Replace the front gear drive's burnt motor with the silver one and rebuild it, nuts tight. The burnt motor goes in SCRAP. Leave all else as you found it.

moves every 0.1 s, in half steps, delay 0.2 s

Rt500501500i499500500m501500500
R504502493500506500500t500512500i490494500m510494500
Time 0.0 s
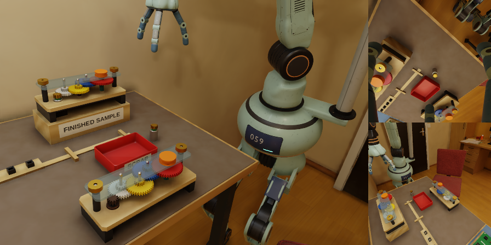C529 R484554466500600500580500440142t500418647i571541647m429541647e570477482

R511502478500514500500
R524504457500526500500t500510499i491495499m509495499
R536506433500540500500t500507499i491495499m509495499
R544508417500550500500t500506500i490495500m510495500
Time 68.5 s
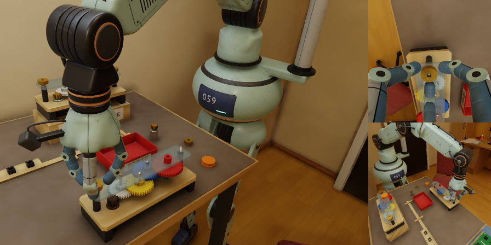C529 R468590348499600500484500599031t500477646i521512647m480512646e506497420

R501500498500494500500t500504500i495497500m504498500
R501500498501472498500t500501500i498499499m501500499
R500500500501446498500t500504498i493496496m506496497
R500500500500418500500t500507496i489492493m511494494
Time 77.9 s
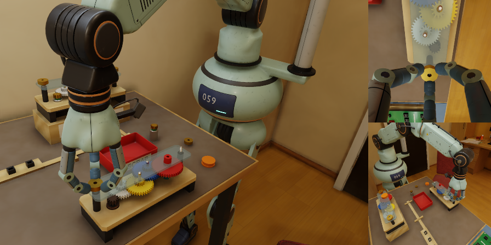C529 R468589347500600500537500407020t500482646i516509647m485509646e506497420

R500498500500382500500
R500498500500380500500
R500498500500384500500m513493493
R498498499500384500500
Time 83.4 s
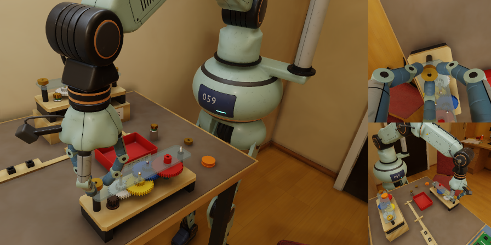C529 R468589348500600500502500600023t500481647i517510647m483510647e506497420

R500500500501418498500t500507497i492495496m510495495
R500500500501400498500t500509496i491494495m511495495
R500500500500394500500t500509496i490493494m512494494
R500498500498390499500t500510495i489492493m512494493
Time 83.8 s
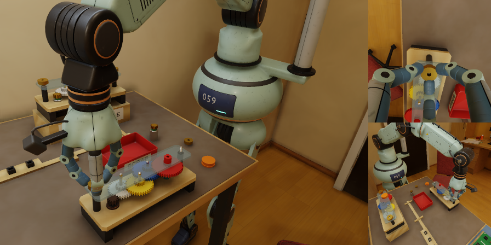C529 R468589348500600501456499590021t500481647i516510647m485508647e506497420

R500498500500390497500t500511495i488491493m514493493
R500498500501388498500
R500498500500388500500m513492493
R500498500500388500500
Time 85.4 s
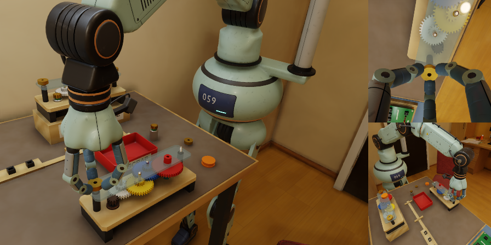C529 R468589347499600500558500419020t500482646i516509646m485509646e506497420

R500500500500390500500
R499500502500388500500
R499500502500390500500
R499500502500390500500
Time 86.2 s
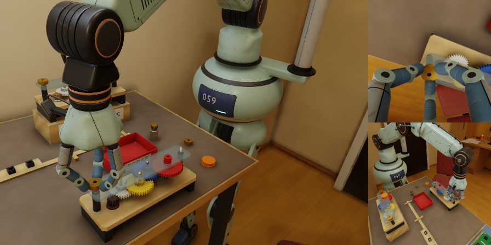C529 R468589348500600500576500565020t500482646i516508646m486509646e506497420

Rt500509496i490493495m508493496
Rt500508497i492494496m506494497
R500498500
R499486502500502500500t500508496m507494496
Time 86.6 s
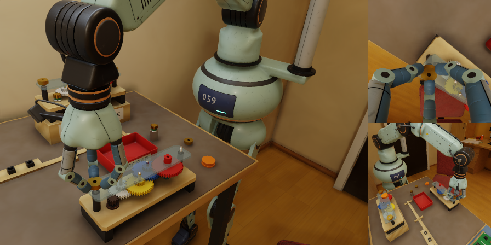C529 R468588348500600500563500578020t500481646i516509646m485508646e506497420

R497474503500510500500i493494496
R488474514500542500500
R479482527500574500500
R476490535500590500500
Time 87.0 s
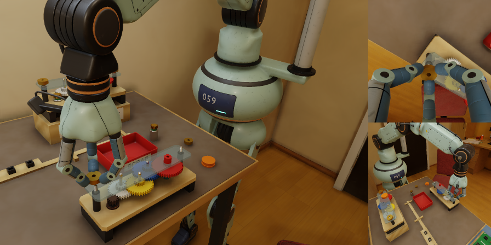C529 R467585348500600500568500573020t500481646i516508646m485508647e506495421

R474498536500596500500t500510495i490493494m509493495
R474502536500598500500t500512495i489492494m510492495
R476504535502596501500m511492494
R476508535502598501500i489492494
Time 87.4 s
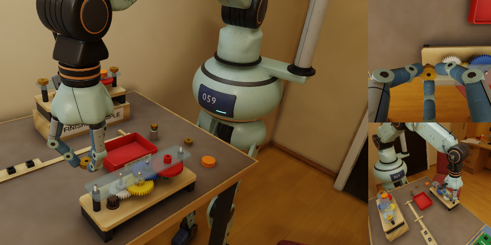C529 R462583355500600500599500514020t500481646i515508646m485508646e504489425

R473512535500596500500
R473518535500598500500
R474524536502598501500
R476526535502596501500
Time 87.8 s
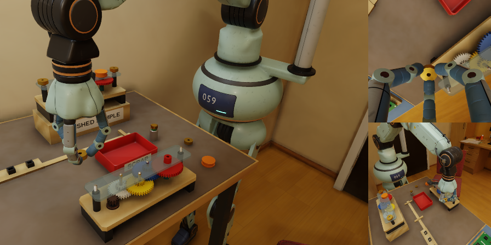C529 R456585363500600500583500444020t500481646i515508646m485508646e501486428

R476528535499596502500
R473532535499598502500
R476538532500590500500
R485554521500560500500
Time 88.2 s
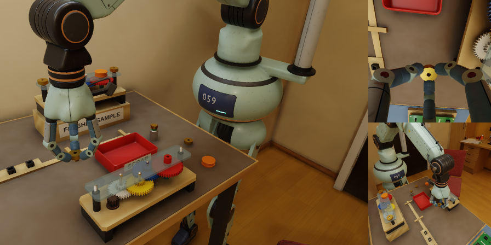C529 R451591371500600500524500403020t500481646i515508646m485508646e498486431

R494566510500526500500
R497566503500508500500t500510495i491493495m508493495
R498558499t500509496i493494496m507494496
R500544500m506494497
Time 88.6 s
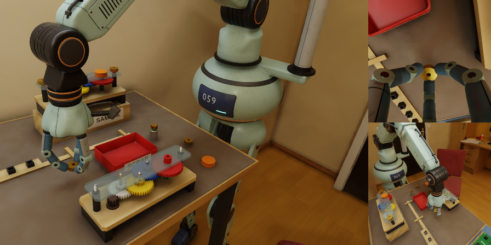C529 R448604375500600500487500401020t500481646i515508646m485508646e494491431

R500526500
R500510500
hold
hold
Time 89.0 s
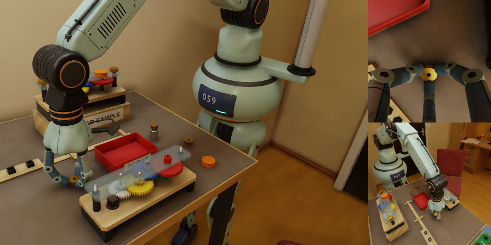C529 R448612375500600500486500401020t500481646i516508646m484508647e492497429

Rt500505498i497497498m504497498
Rt500499500i499500500m501500500
Rt500498500i502501500m498501500
R500498500t500496500i503502500m496502500
R500486500t500490500i509505500m489506500
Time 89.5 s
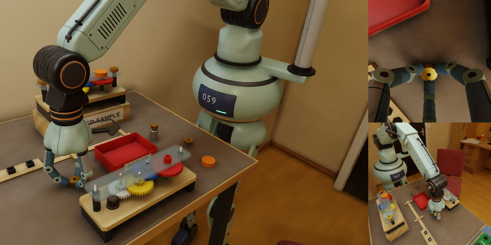C529 R448612375500600500486500401021t500480646i516509646m484508647e492498429

R500468500t500478500i519511500m480512500
R500446500t500474500i524514501m476514500
R502428501
R503422500500502500500t500491500m490506499
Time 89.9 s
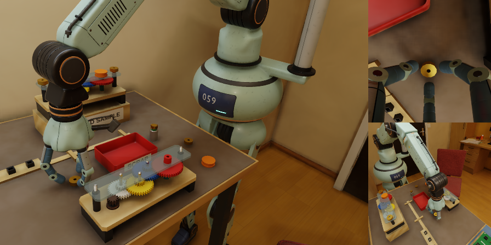C529 R448609375500600500486500401044t500468647i525514646m474514647e493495430

R504422498500508500500i504503499
R518434491500538500500
R534448485502572501500
R542464481502590501500
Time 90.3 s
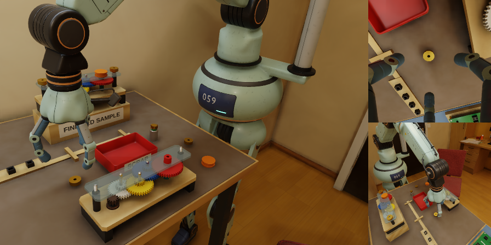C529 R448593375500600500484500401083t500450647i543524647m457524647e496485433

R542480481500592500500
R545490481498596499500
R544496482500596500500
R545498481500596500500
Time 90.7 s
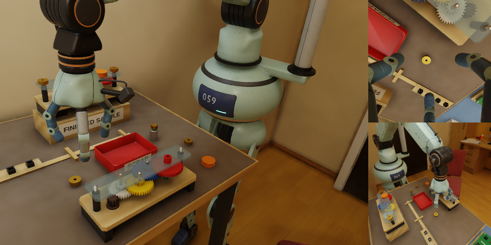C529 R457584371499600500430499429084t500450647i543525646m456525646e502479433

R544498479500596500500
R544500479500596500500
R542500481500594500500
R542502481500592500500
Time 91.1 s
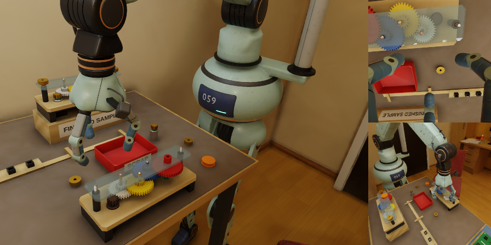C529 R466583367500600500400500493084t500450647i543525646m456525646e506477431

R541502483499586502500
R532506488499564502500
R519508493500540500500
R508508497500520500500
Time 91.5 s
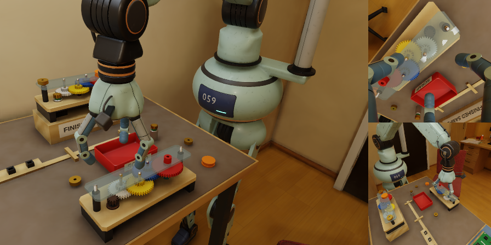C529 R476584363499600500418499557084t500450647i543525646m456525646e511476429

hold
hold
hold
hold
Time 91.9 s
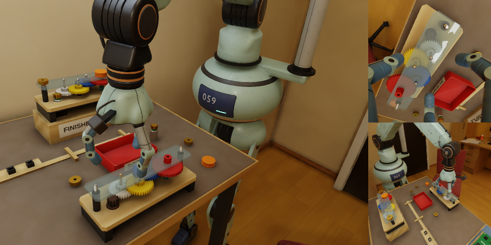C529 R478585361499600500431499572084t500450647i543525646m456525646e512477428

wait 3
R500510500
R500520500
R500530500
R498534499
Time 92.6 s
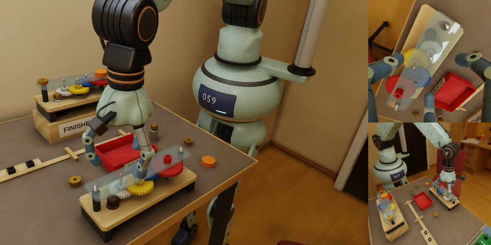C529 R478586362499600500431499572084t500450647i543525646m456525646e512477428

R498528499
R500520500
R500510500
hold
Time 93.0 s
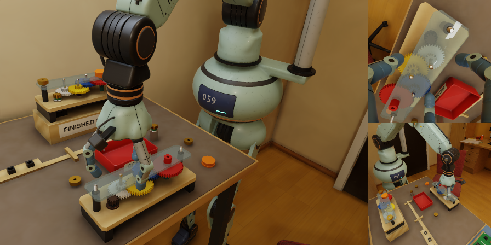C529 R478593361499600500431499572084t500450647i543525646m456525646e511481426

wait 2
Rt500505500i496497500m505498500
hold
Rt500505500i496497500
Rt500505500i496498500m504497500
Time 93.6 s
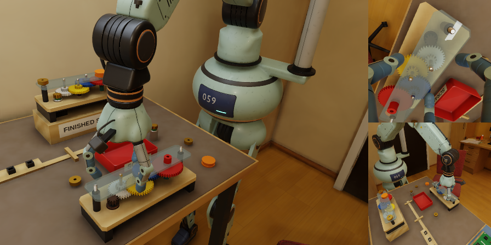C529 R478594361499600500431499572083t500451647i543525646m457524646e511481426

Rt500505500i496498500m504497500
Rt500501500i496498500m504497500
Ri496497500m499500500
Ri496497500m499500500
Ri496497500
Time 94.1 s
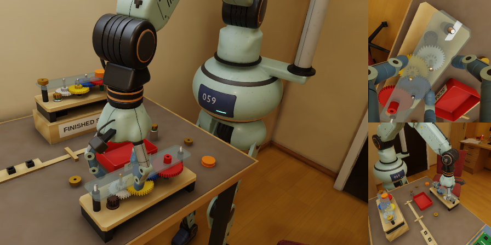C529 R478593361499600500431499572071t500456647i537522646m463522647e511481426

Rt500504499m505497499
Rt500509498i492495498m510494498
Rt500514497i487492496m515491496
Ri488491496m512492497
Rt500515497i491490497m509491498
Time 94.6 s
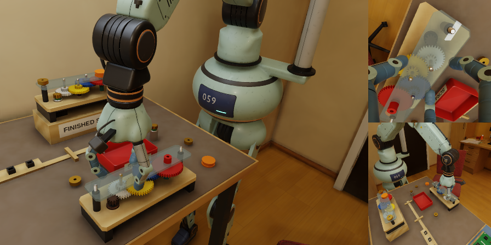C529 R478594361499600500431499572065t500457647i533521646m467521646e511481426

Ri494490498m505491498
Rt500514497i495490498m505490498
hold
R500494500i496489498m504489498
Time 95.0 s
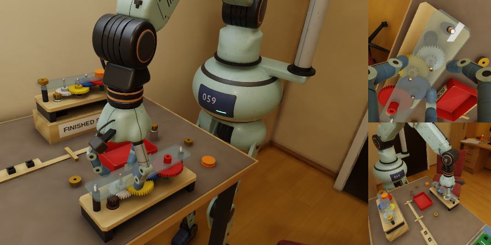C529 R478594361499600500431499572059t500457646i528520645m471520645e511481426

R500484500
R502476501
R502472501i497489498m504490498
R497468503
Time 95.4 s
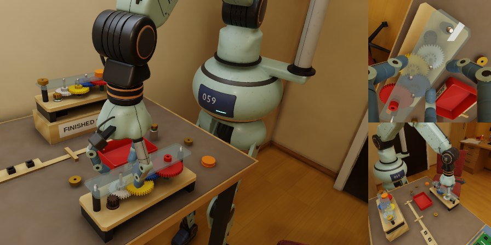C529 R478591361499600500431499572059t500456646i528519645m470519645e511480426

R491464508i498489498m503490498
R476462525
R457466550m502489498
R439468569500500497500
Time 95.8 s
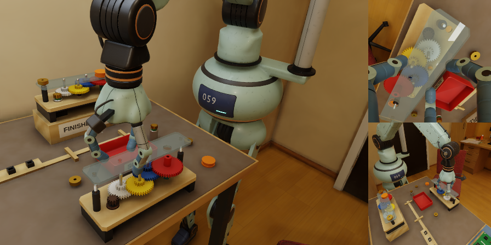C529 R477584363499600500431499572060t500456646i529518645m470519645e511476429

R432470576
R432470576
R434470575
R432472576
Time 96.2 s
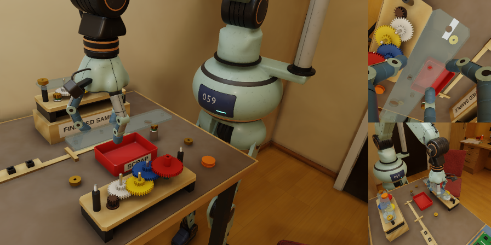C529 R464577378500600500431500572060t500455646i529518645m470518645e507469437

R432478576
R431484578
R431492578
R441508566
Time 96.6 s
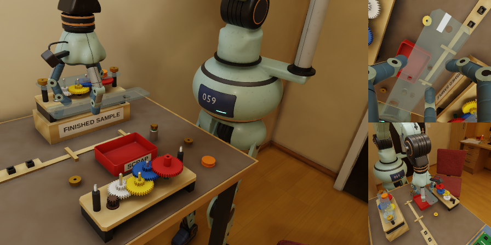C529 R449572394500600500431501572060t500455646i529518645m470518645e502464447

R460532544
R478552523
R491562508
R500562500
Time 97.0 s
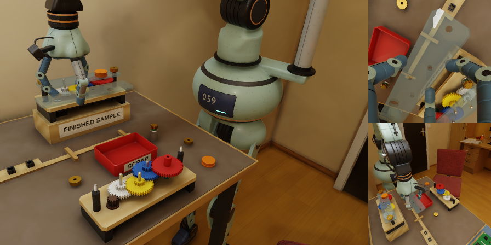C529 R438576407500600500431500572060t500455646i529518645m470518645e496465452

R501564498
R500564500
R500564500
R500556500
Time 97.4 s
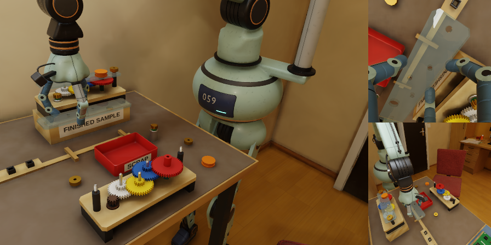C529 R437590407500600500431500572060t500455646i529518645m470518645e491471450

R500542500
R500528500
R500512500
hold
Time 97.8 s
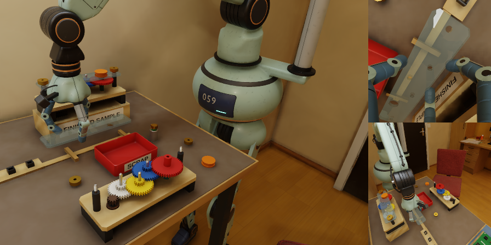C529 R437601407500600500431500572060t500455646i529518645m470518645e488478447

hold
hold
R497512500
R496526502500500497500
R497536500
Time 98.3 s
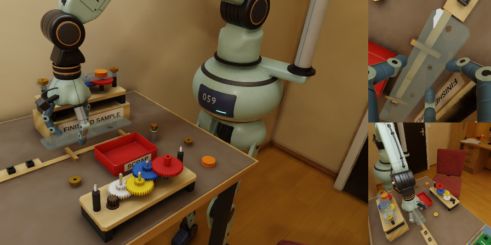C529 R437602407500600500431500572060t500455646i529518645m470518645e487479446

R500540500
R500532500
R500520500
R500508500
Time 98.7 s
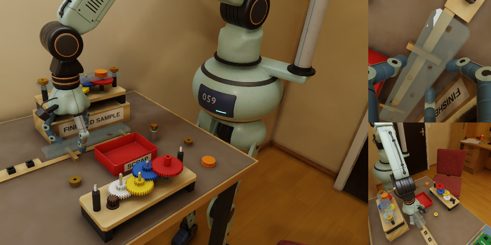C529 R437609407501600500431501572060t500455646i529518645m470518645e485484445

hold
hold
R500500500t500508499i499495500m501496500
Rt500501500i499500500m501500500
Rt500498500i502501500m498501500
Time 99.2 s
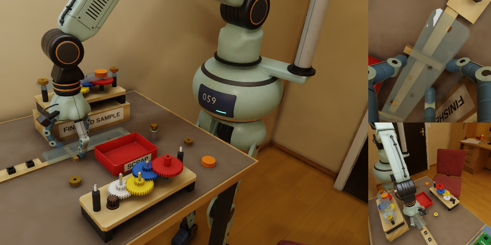C529 R437612407501600500431501572060t500455646i529518645m470518645e484486444

Rt500496500i504502500m496501500
Rt500492500i513506500m488505500
R500496500t500492500i514506501m487506501
R500484500t500498500i510504501m491505501
R500468500t500503500
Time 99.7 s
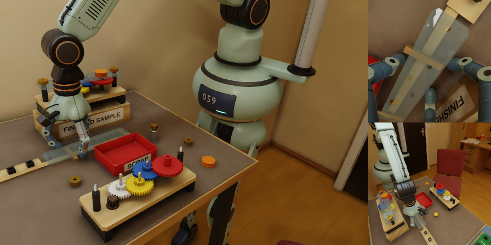C529 R437612407501600500431501572070t500450647i533521646m465521646e484486444

R500448500m499500500
R502434501
R502424501
R500424500
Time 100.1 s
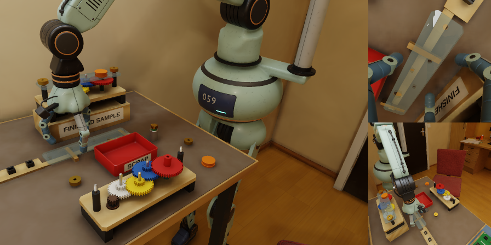C529 R437605407501600500431501572084t500449647i543525647m457525647e486482446

R500424500
R500422500
R501422498
R507428495500498500500
